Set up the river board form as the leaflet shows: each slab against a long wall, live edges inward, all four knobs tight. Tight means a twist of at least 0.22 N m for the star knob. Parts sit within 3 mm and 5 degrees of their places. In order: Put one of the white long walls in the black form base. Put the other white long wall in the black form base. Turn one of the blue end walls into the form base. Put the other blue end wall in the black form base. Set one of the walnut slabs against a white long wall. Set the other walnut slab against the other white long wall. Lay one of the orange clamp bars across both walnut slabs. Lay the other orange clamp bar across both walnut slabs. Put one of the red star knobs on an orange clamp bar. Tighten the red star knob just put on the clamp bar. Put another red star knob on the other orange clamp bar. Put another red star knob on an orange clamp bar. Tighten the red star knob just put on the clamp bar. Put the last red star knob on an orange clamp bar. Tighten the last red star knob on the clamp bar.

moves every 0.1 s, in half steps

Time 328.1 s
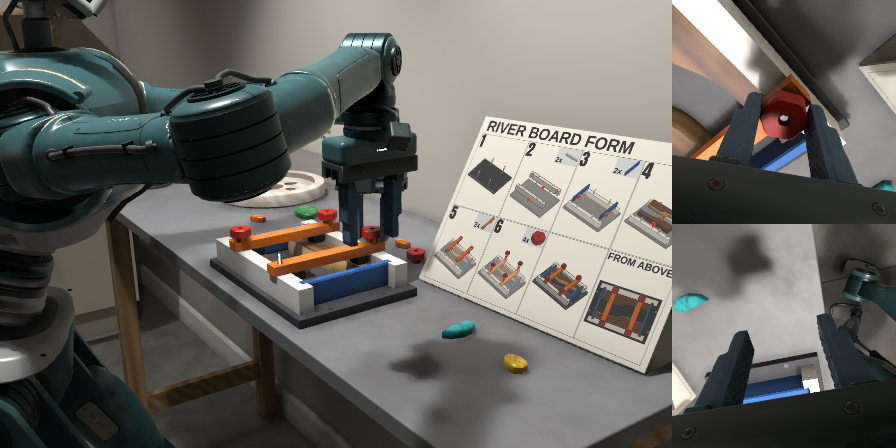C517 R507568464500600499416499446051e476524397 L512590539502600501593499463034e460544592

L502498501500600500500
L502498501500602500500e501488502
L502498501500602500500
L504498501500600500500
L504498501500600500500
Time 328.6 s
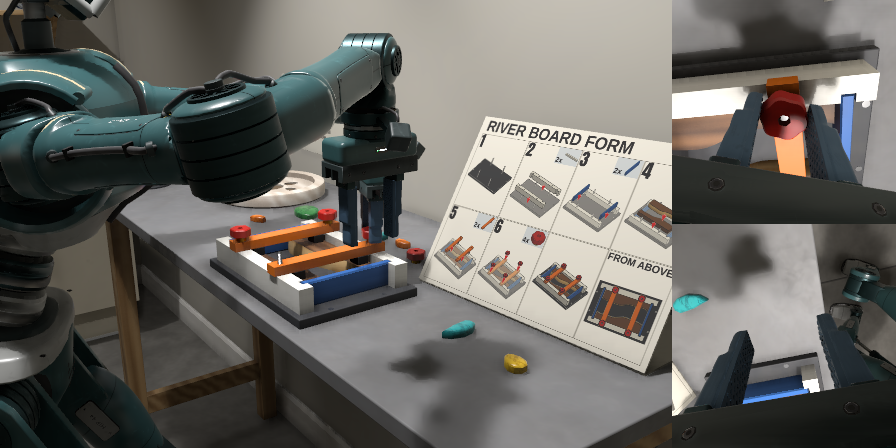C517 R507568464500600499416499446051e476524397 L512590537501600499513499401034e460543593

L504498501499600498500
L504498501499594498500
L504498499499560498500e502490499
hold
hold
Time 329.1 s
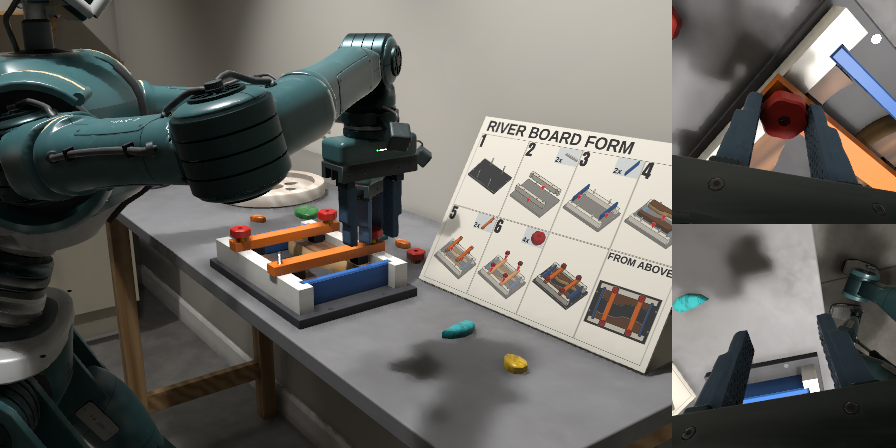C517 R507568464500600499416499445051e476524397 L512590536500600499451499413034e460541593

hold
L500500500500500500500
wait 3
L500500500500500500514
L500500500500500500512
hold
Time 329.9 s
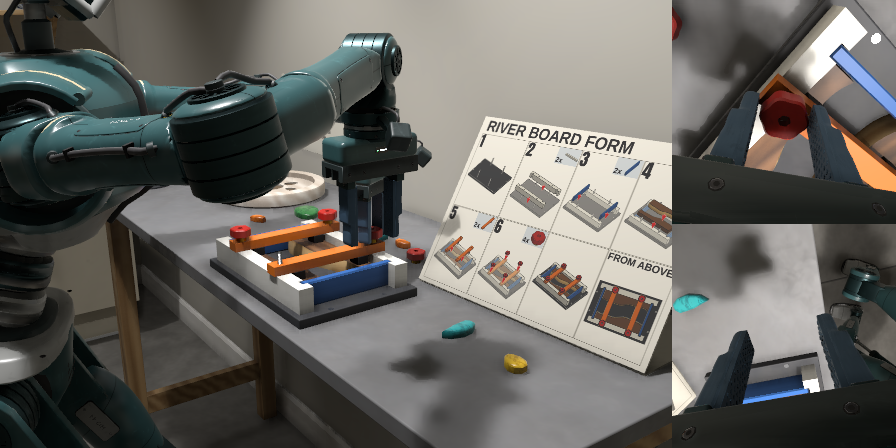C517 R507568464500600499416499446051e476524397 L512590536500600499451499413044e460541593

hold
L502500499500484500500
L502498499499446498500
L502498499500414500500
L501500502500402500500
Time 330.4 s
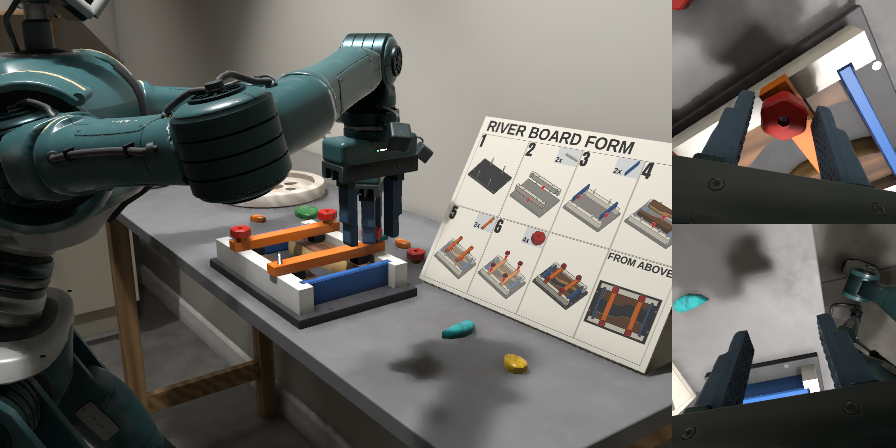C517 R507568464500600499416499446051e476524397 L512590536501600499476499403046e460542593

L501500502500402500500e500500500
L500500500500402500500
L500500500500402500500
L499502498500402500500
L500500500500402500500
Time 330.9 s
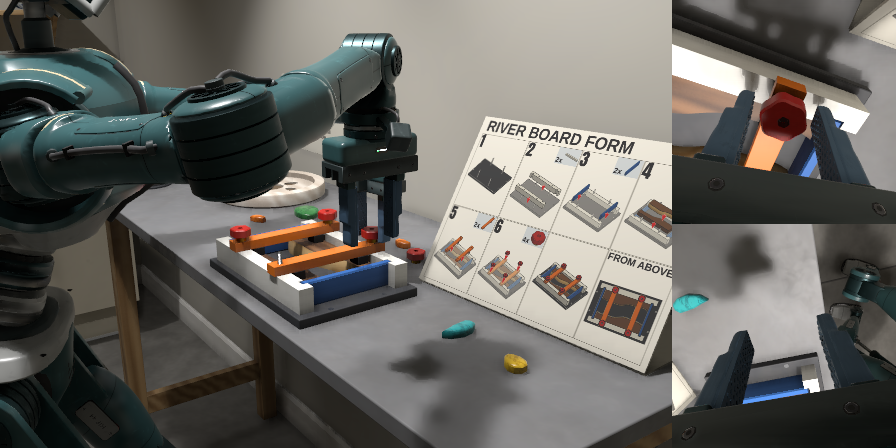C517 R507568464500600499416499446051e476524397 L512590538502600500571499430046e460544593

L500500500500402500500e500500500
L500498500500402500500
L500498500500402500500
L499500498501400502500
L499502498501402502500
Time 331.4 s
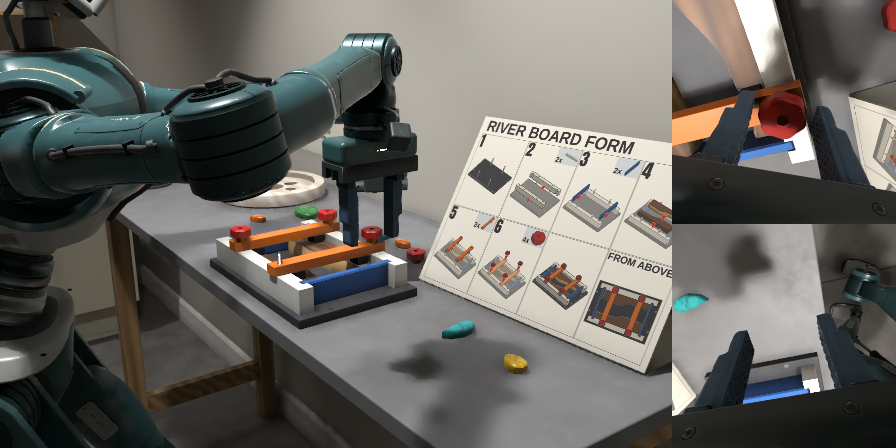C517 R507568464500600499416499446051e476524397 L511590539501600502599499516046e460545592

L500502500500402500500e500502500
L500500500500402500500
L500498500500402500500
L500500500500402500500
L500500500500402500500
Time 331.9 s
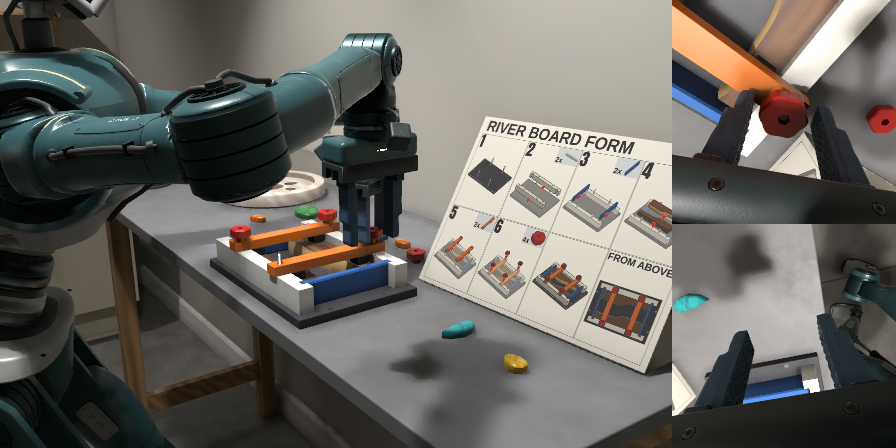C517 R507568464500600499416499446051e476524397 L510590539499600501546499589046e460547592

L498500499500402500500e500504500
L498502501500402500500
L501500502500402500500
L500500500500402500500
L500500500500402500500e499504498
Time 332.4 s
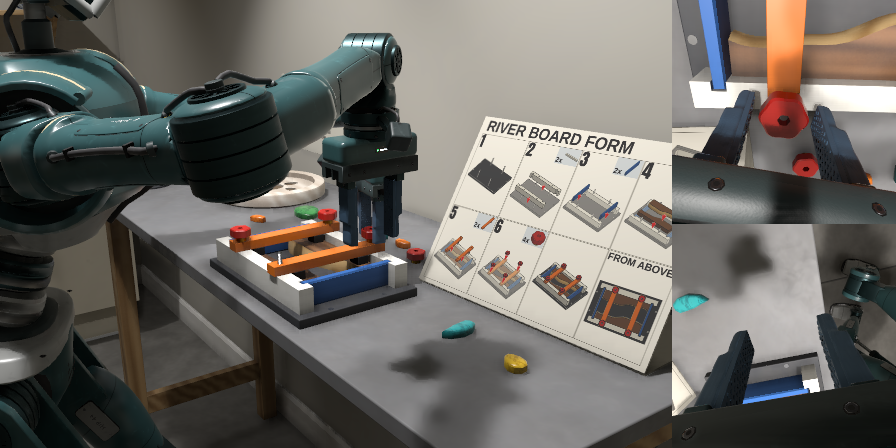C517 R507568464500600499416499446051e476524397 L509590537498600500464499593046e460549591

L500500500500416500500
L500500500500454500500
hold
hold
L500500500500500500494
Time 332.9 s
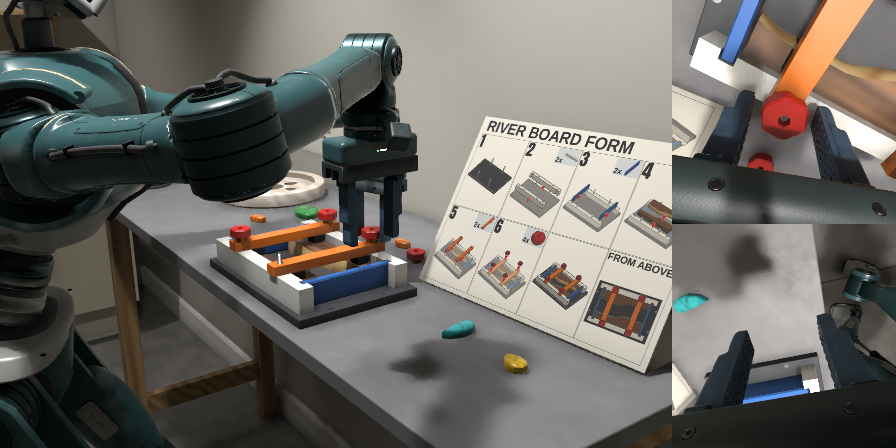C517 R507568464500600499416499446051e476524397 L509590537498600500425499566046e460549591

hold
hold
L500500500500502500494
hold
L500500500500500500494
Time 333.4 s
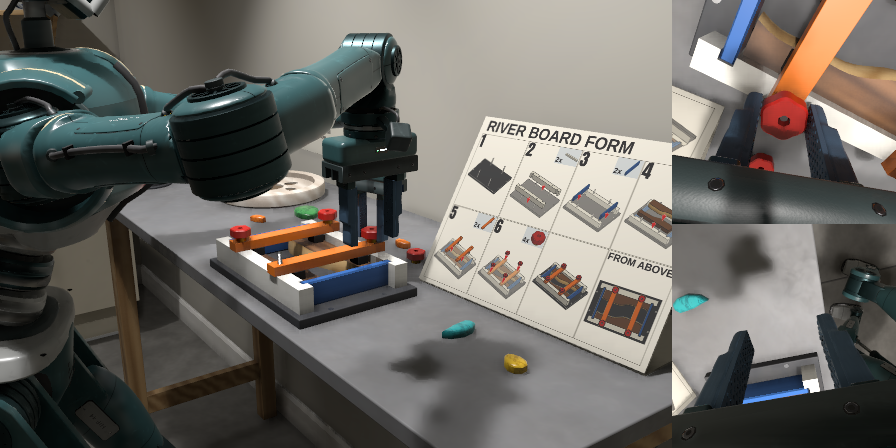C517 R507568464500600499416499446051e476524397 L509590537498600500425499567034e460549591

hold
hold
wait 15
L500500500500504500500
L500500500500516500500
L500500500500528500500
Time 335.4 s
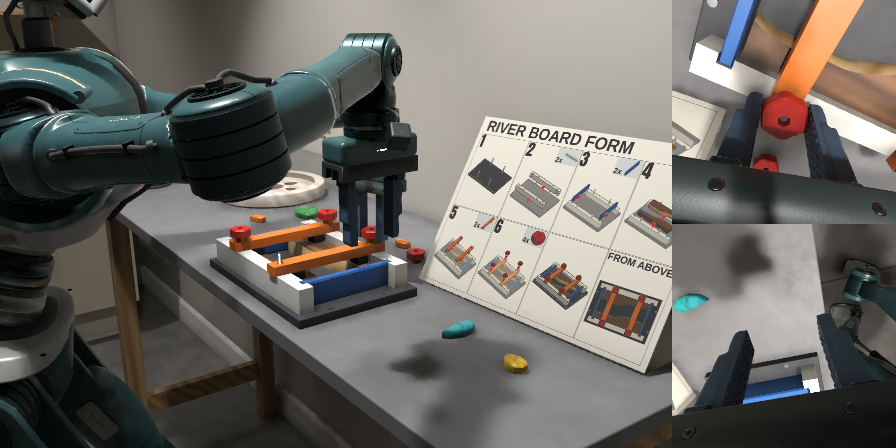C517 R507568464500600499416499446051e476524397 L509590537498600500429499570034e460549591

L500500500500530500500
L500500500500530500500
L500500500500530500500
L500500500500530500500
L500500500500530500500
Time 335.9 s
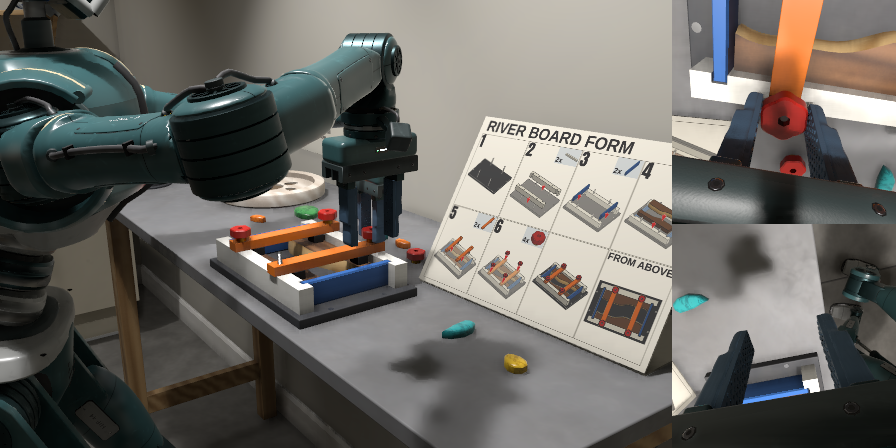C517 R507568464500600499416499446051e476524397 L509590537498600500454499589034e460549591

L500500500500530500500
L500500500500532500500
L500500500500530500500
L500500500500530500500
L500500500500530500500
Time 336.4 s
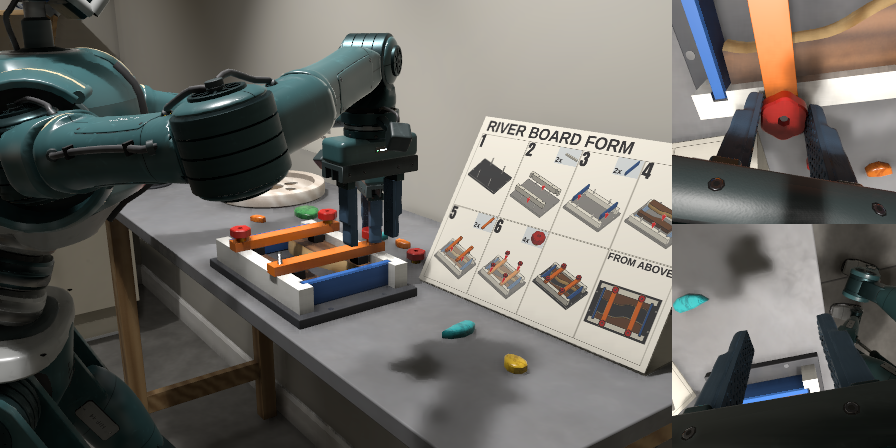C517 R507568464500600499416499446051e476524397 L509590538498600501482499598034e460548591

L500500500500530500500
L500500500500530500500
L500500500500530500500
L500500500500530500500
L500500500500530500500
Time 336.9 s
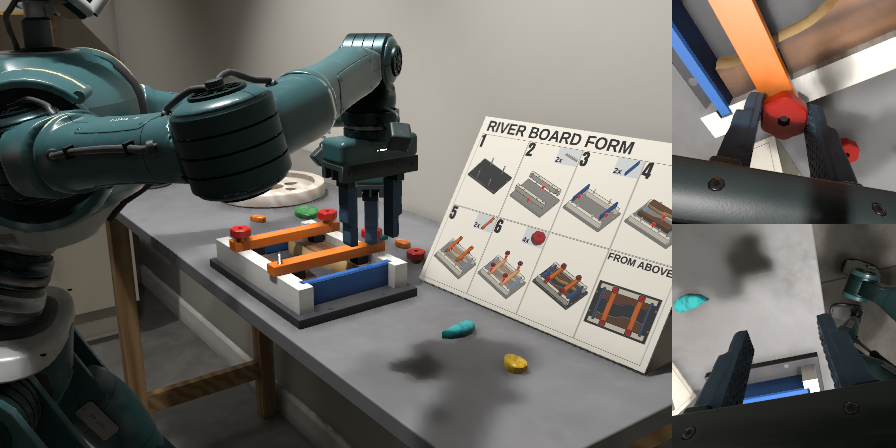C517 R507568464500600499416499446051e476524397 L509590538499600501508499600034e460548591

L500500500500526500500
L500500500500514500500
hold
hold
L500500500500510500500
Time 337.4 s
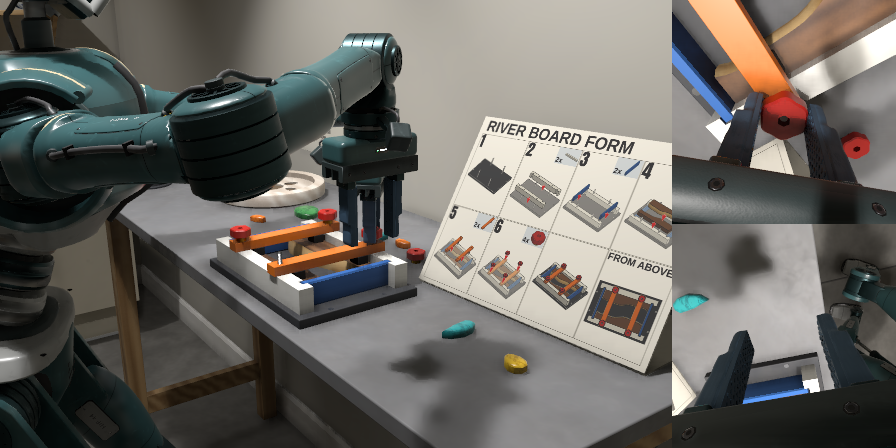C517 R507568464500600499416499446051e476524397 L509590538499600501521499598034e460548591

L500500500500540500500
L500500500500564500500
L500500500500570500500
L500500500500572500500
L500500500500572500500
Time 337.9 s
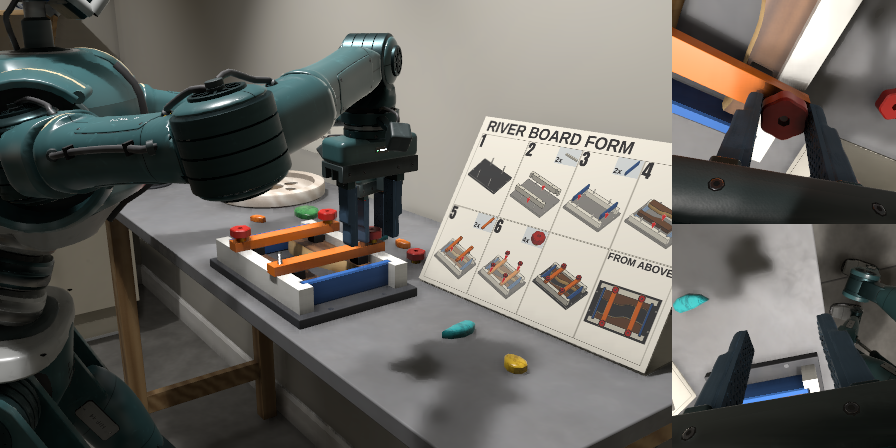C517 R507568464500600499416499446051e476524397 L510590539500600502573499568034e460547592

L500500500500572500500
L500500500500572500500
L500500500500572500500
L500500500500572500500
L500500500500574500500
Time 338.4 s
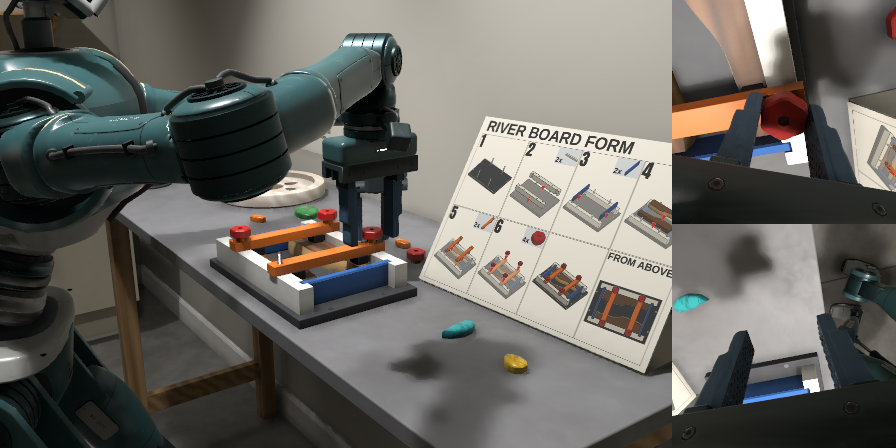C517 R507568464500600499416499446051e476524397 L511590539501600502600499506034e460546592

L500500500500572500500
L500500500500572500500
L500500500500572500500
L500500500500572500500
L500500500500572500500
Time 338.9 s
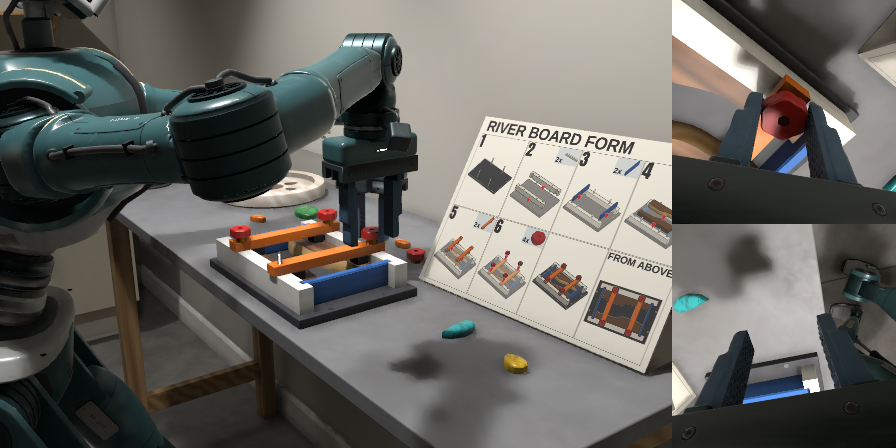C517 R507568464500600499416499446051e476524397 L512590538502600501581499441034e460545592

L500500500500572500500
L500500500500572500500
L500500500500574500500
L500500500500572500500
L500500500500572500500
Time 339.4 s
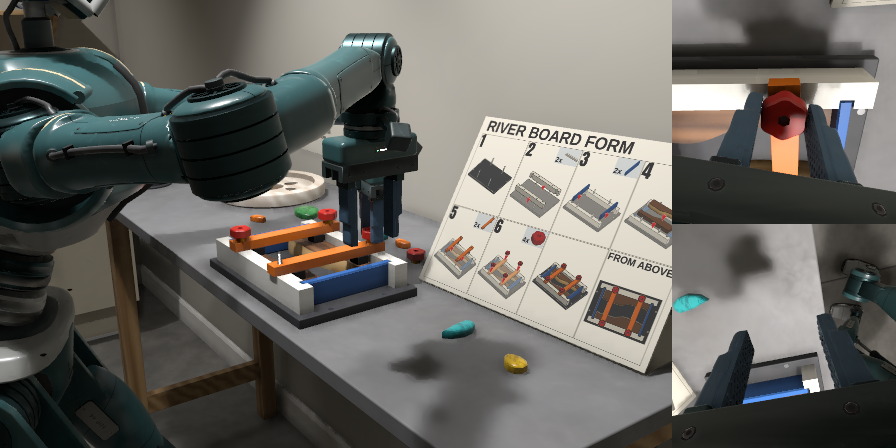C517 R507568464500600499416499446051e476524397 L512590537502600499525499403034e460545592

L500500500500574500500
L500500500500572500500
L500500500500572500500
L500500500500562500504
L500500500500536500500
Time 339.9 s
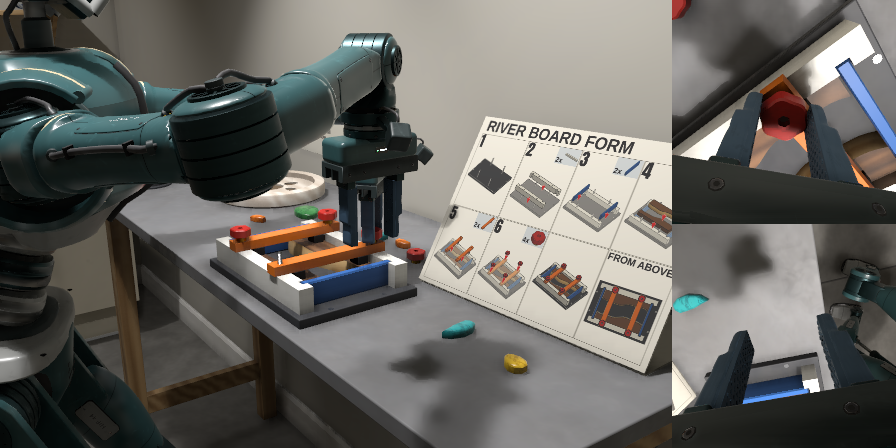C517 R507568464500600499416499446051e476524397 L512590536501600498466499406035e460544592

L500500500500496500504
hold
hold
hold
hold
L500500500500500500518
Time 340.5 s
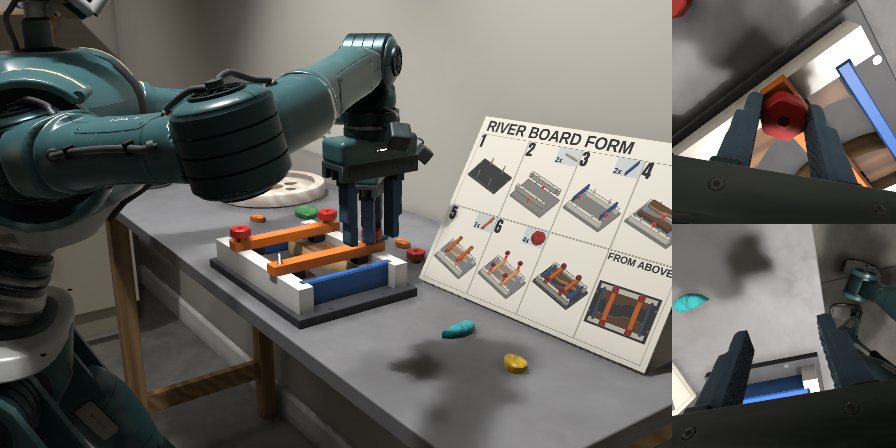C517 R507568464500600499416499446051e476524397 L512590536501600498470499405034e460544592

hold
hold
hold
hold
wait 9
L500500500500490500500
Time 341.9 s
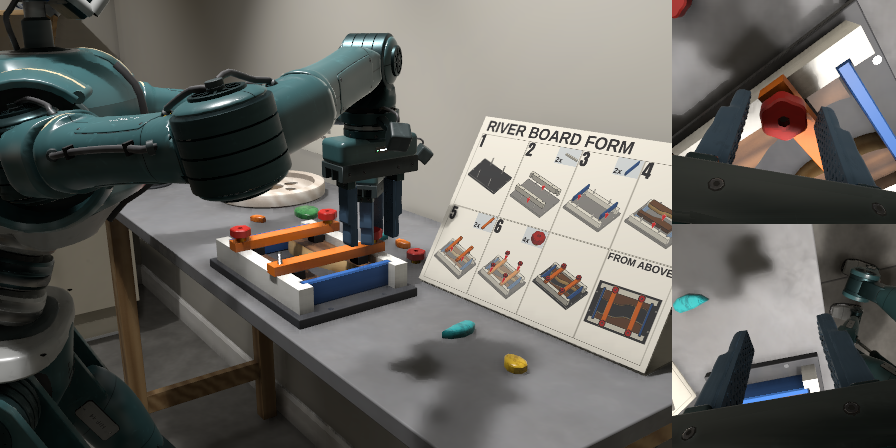C517 R507568464500600499416499446051e476524397 L512590536501600499471499404052e460544592

L500500500500466500500
L500500500500448500500
L500500500500440500500
L498500501500440500500
L500500500500440500500
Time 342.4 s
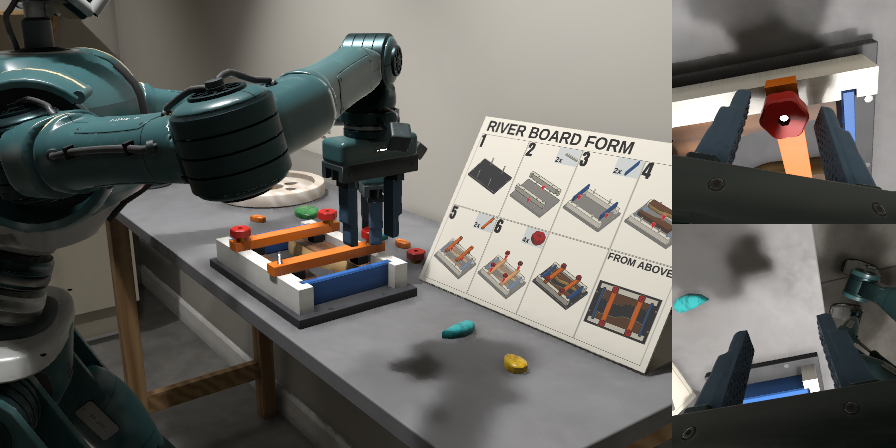C517 R507568464500600499416499446051e476524397 L512590537502600499515499401052e460546592

L500500500500440500500
L499500498500440500500
L499500498500440500500
L500500500500448500500
L500500500500472500500
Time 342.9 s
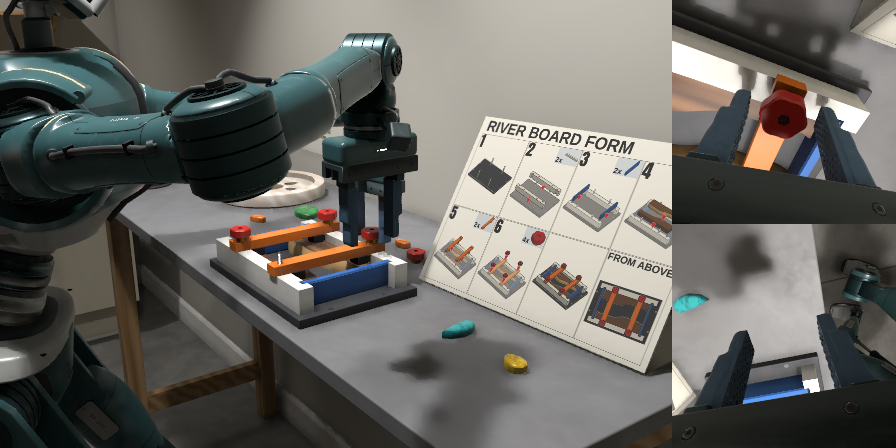C517 R507568464500600499416499446051e476524397 L512590538502600500567499426052e460547592

hold
L500500500
L501500502
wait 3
L500500500500500500494
hold
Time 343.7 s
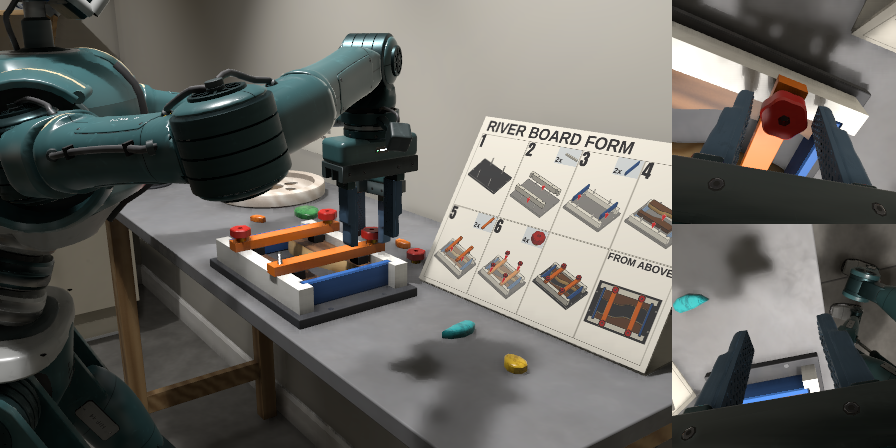C517 R507568464500600499416499446051e476524397 L512590538502600500567499426046e460548592

L500500500500500500494
hold
L500500500500500500494
hold
L500500500500500500494
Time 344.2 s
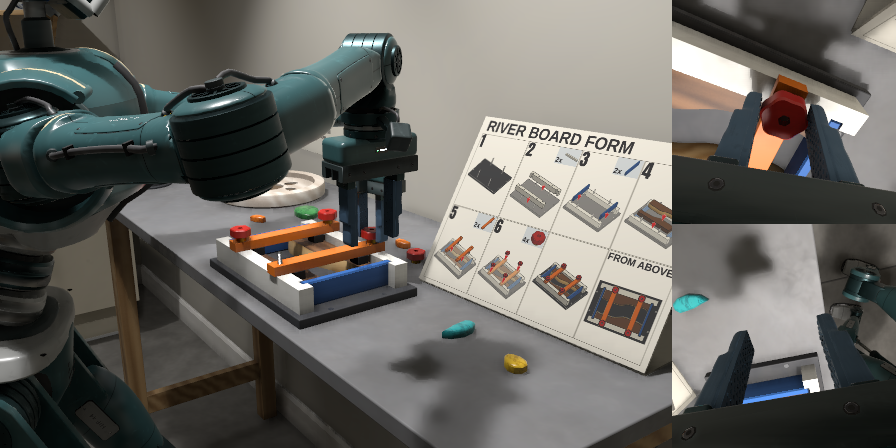C517 R507568464500600499416499446051e476524397 L512590538502600500567499426034e460548592

hold
hold
hold
L500500500500500500494
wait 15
L500500500500504500500
L500500500500512500500
L500500500500520500500
L500500500500522500500
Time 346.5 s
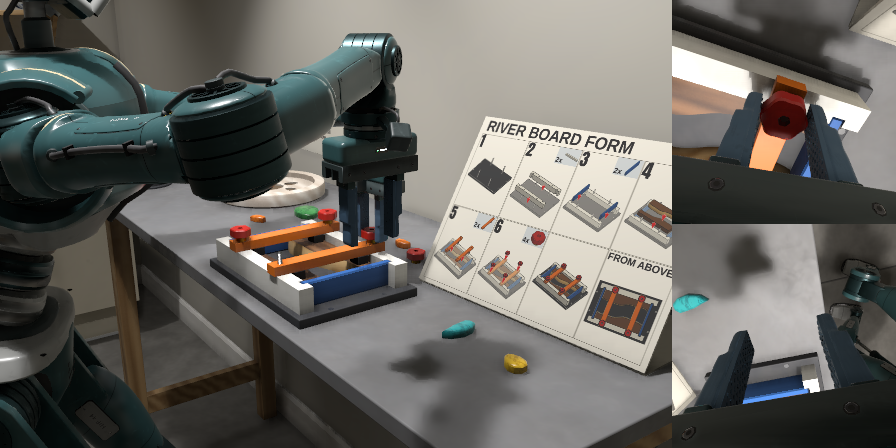C517 R507568464500600499416499446051e476524397 L512590538502600500562499422034e460547592

L500500500500516500500
L500500500500512500504
L500500500500510500500
L500500500500510500500
L500500500500508500500
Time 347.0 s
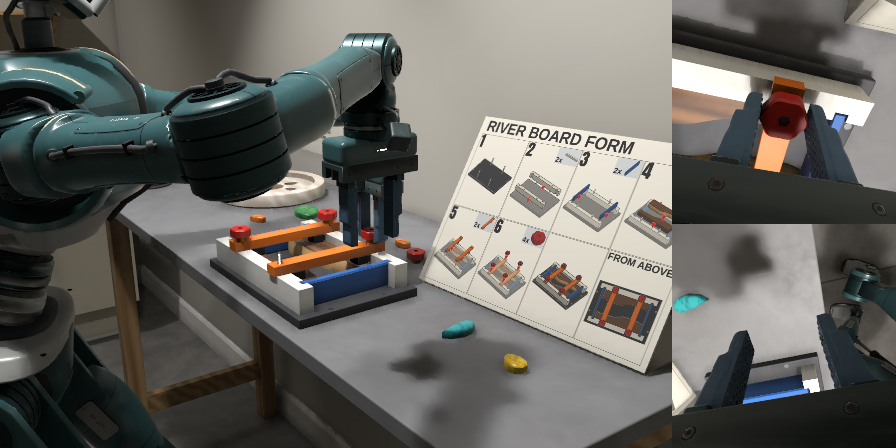C517 R507568464500600499416499446051e476524397 L512590538502600500553499416034e460547592

L498500501500508500500
L498500501500510500500
L500500500500510500500
L500500500500498500500
hold
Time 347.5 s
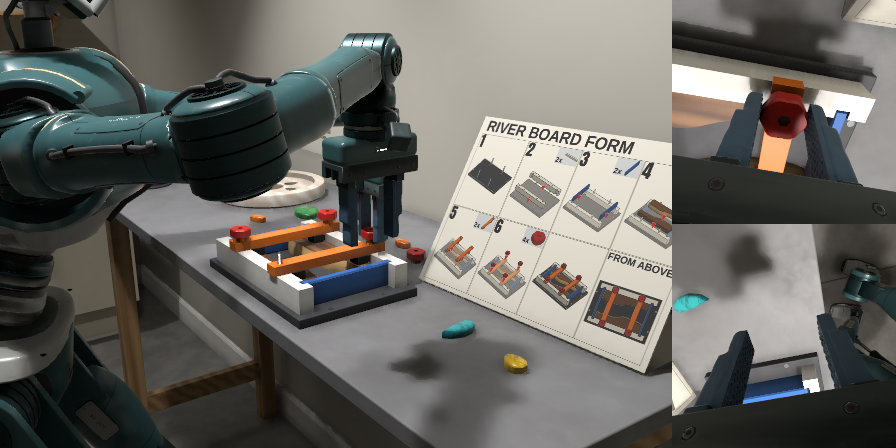C517 R507568464500600499416499446051e476524397 L512590538502600500550499414034e460547592

hold
hold
hold
L500500500500500500518
hold
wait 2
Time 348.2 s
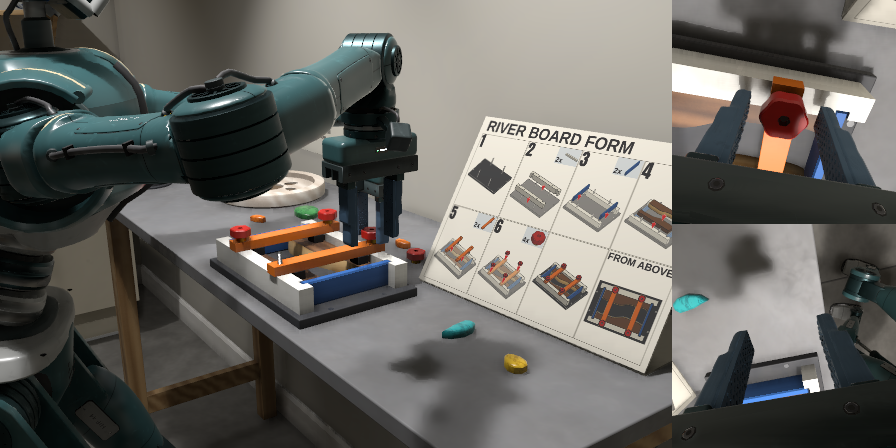C517 R507568464500600499416499446051e476524397 L512590538502600500550499414052e460547592

hold
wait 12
L500500500500492500500
L500500500500470500500
L500500500500454500500
L500500500500448500500
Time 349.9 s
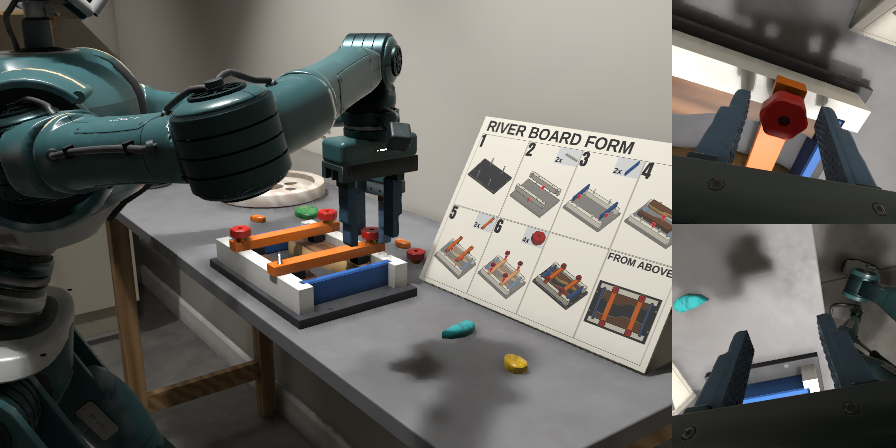C517 R507568464500600499416499446051e476524397 L512590538502600500567499425052e460548592

L500500500500446500500
L500500500500448500500
L499500498500448500500
L499500498500448500500
L500500500500448500500
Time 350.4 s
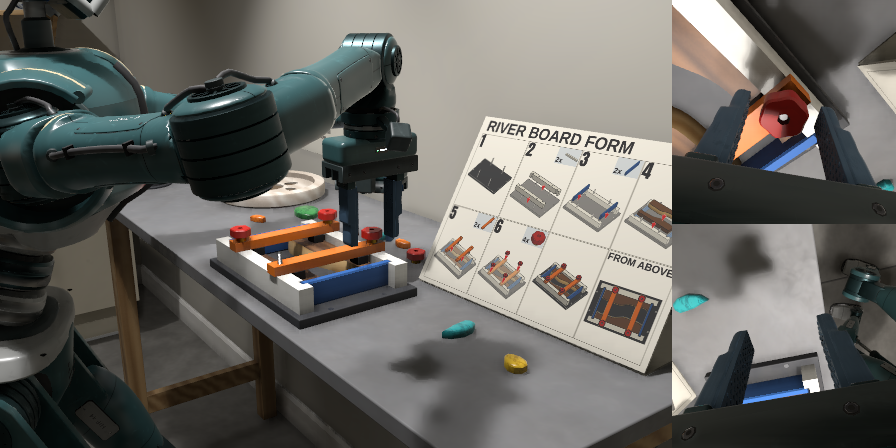C517 R507568464500600499416499446051e476524397 L512590539502600501594499467052e460550591

L500500500500446500500
L500500500500446500500
L498500501500448500500
L499500502500456500500
L501500502500476500500
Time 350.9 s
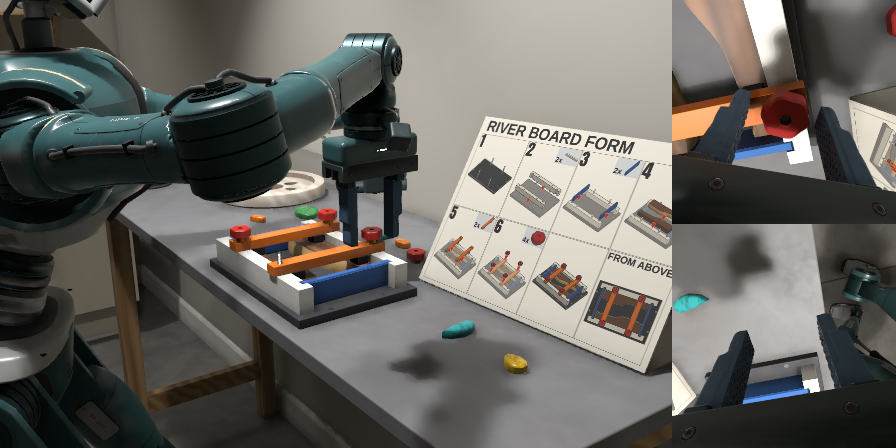C517 R507568464500600499416499446051e476524397 L511590539501600502599499512052e459552591

hold
hold
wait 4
L500500500500500500460
L500500500500500500460
L500500500500500500460
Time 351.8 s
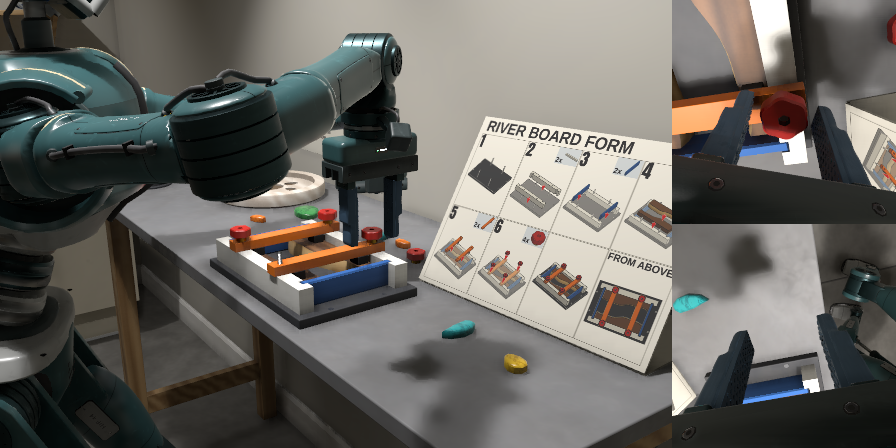C517 R507568464500600499416499446051e476524397 L511590539501600502598499518043e459552591

L500500500500500500460
L500500500500500500465
hold
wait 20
L500500500500504500500
L500500500500512500500
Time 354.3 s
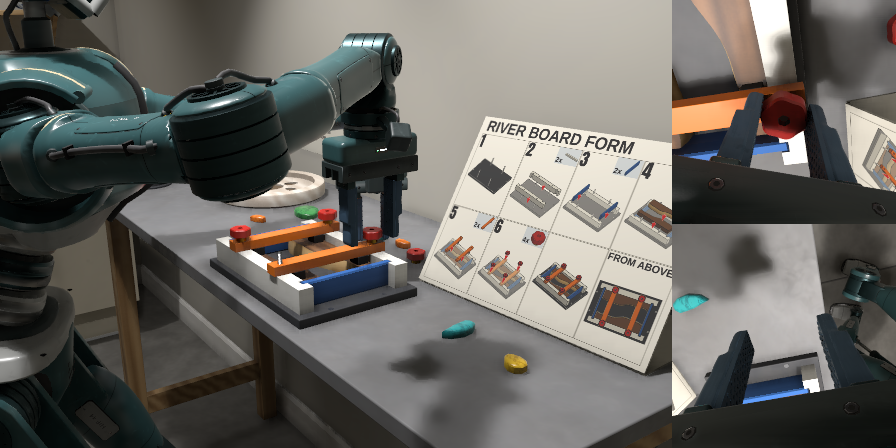C517 R507568464500600499416499446051e476524397 L511590539501600502599499517034e459552590

L500500500500520500500
L500500500500498500500
hold
hold
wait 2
L500500500500498500519
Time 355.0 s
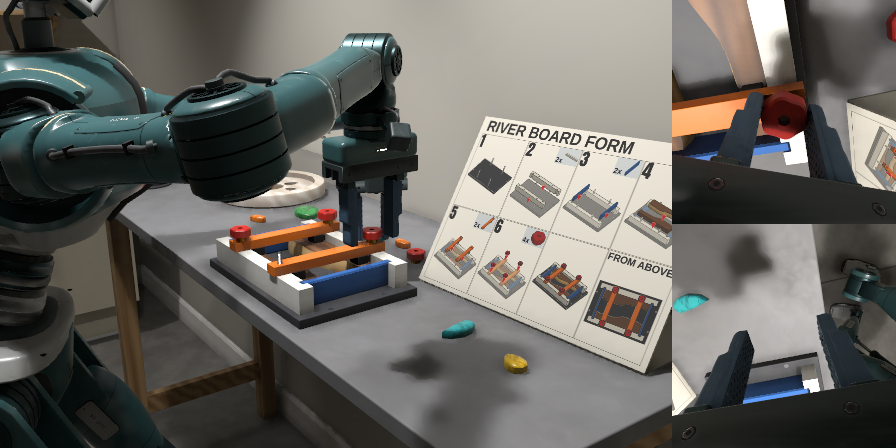C517 R507568464500600499416499446051e476524397 L511590539501600502599499516033e459552590

hold
hold
hold
hold
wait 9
L500492500
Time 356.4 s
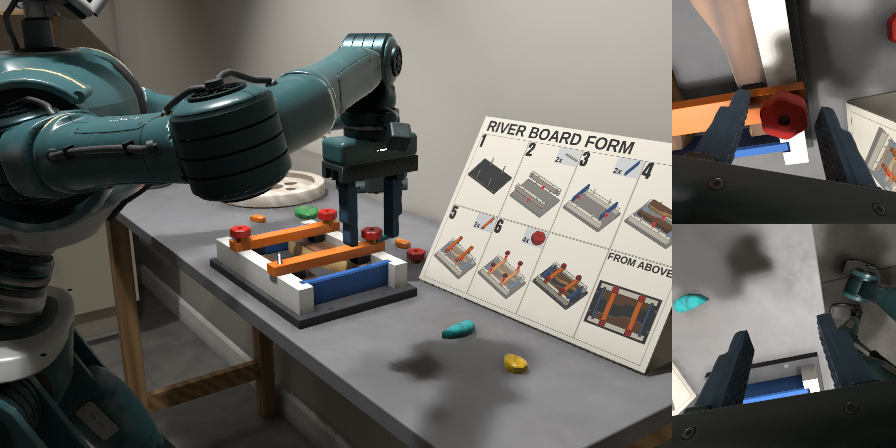C517 R507568464500600499416499446051e476524397 L511590539501600502599499516052e459552590

L501482502
L501468502e503474503
L501460504500498500500e506458507
L512462515500492500500
L526472528500486500500
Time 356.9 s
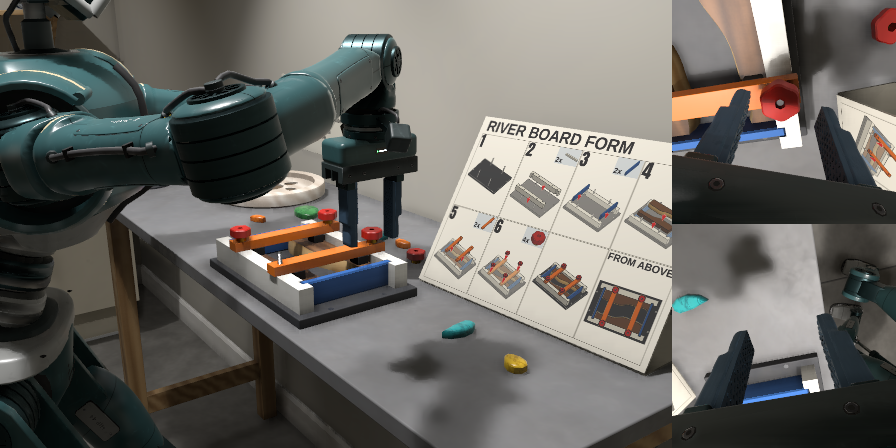C517 R507568464500600499416499446051e476524397 L512582541501600502598499519052e460545591

L535486536500480500500
L538500542500476500497
L539504545500474500507
L539506545500472500508
L539508545500472500500
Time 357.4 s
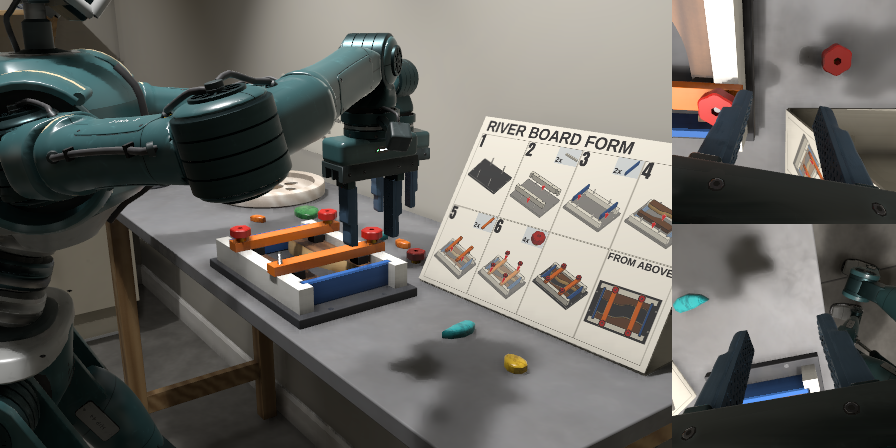C517 R507568464500600499416499446051e476524397 L522581552500600501591499541049e461543591

L537512544500474500507
L533522539502474499500
L528534534501474498500
L521548523499478498500
L514554515500484500500
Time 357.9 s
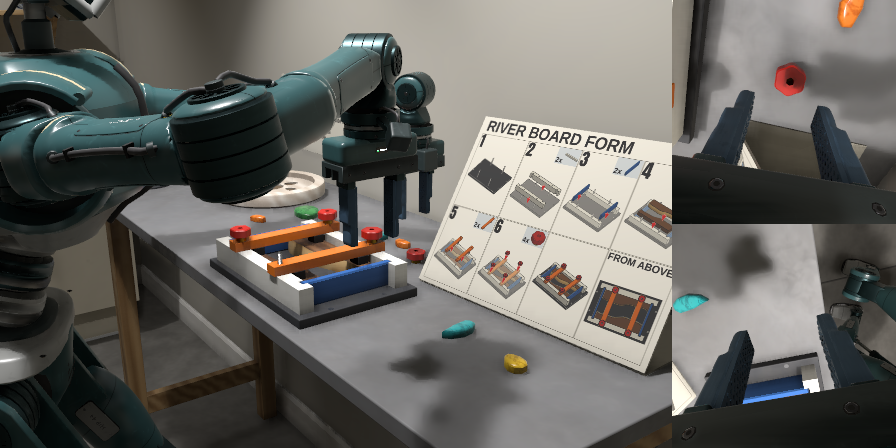C517 R507568464500600499416499446051e476524397 L530589562500600501579499562046e462545589

L509554504500490500500
L504548499
L499536498e498510499
L499520498
L500510500
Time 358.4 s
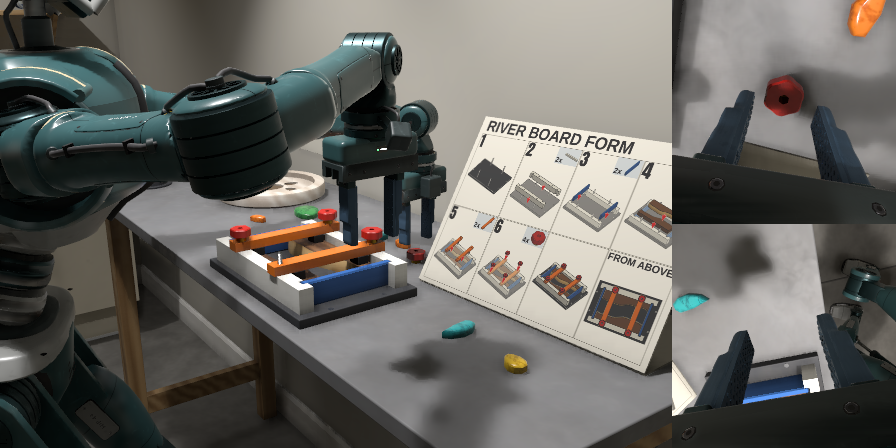C517 R507568464500600499416499445051e476524397 L531600562500600501576499565046e461549587

hold
hold
hold
L499504498
L499510498
L499514498
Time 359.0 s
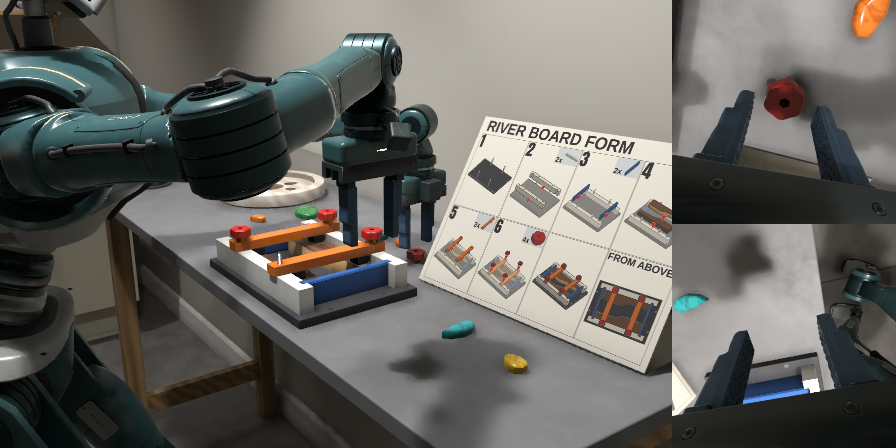C517 R507568464500600499416499446051e476524397 L531601562500600501576499565046e461550587

L499516498
L502516499
L502516499
L500518500
L498518501
